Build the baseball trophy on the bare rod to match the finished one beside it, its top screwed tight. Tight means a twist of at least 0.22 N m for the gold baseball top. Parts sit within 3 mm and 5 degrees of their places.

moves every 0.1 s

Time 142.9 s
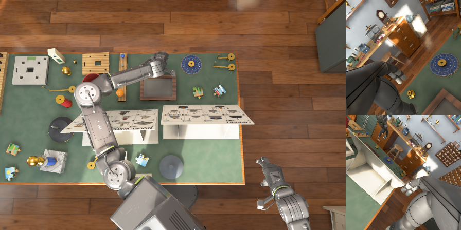C579 R583729240500600500496500600072t513496605i520581606m506582605r492534555l482533550e604704148 L486780372500600499483499401052t513493605i520428606m505428605r492466556l482467550e419714310

R535499462500517499500 L485554533501489500500
R535499462500517500500 L484554534501489500500
R536499462499517500500 L482553534501489500500
R536500461499517500500 L480551536502488500500
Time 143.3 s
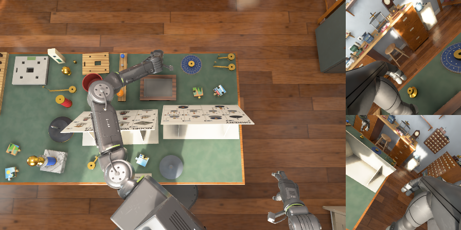C579 R593729229500600500513500599072t513496605i520581606m506582605r492534555l482533550e598708134 L481796382499600499494499400053t513493605i520428606m505428605r492466556l482467550e428720313

R536500460499517500500 L479549538502488500500
R531500464499515500500 L481540535502490500500
R524500471499512499500 L484528528501492500500
R515500481500508499500 L489516518
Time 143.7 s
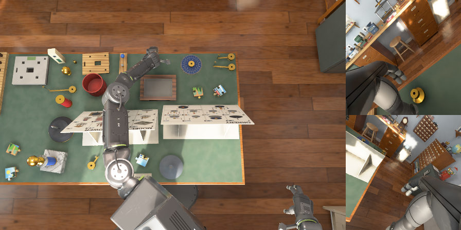C579 R605729216500600500532500595072t513496605i520581606m506582605r492534555l482533550e592712125 L474810395499600500507500400053t513493605i520428606m505428605r492466556l482467550e440730314

hold
hold
hold
L500500499
hold
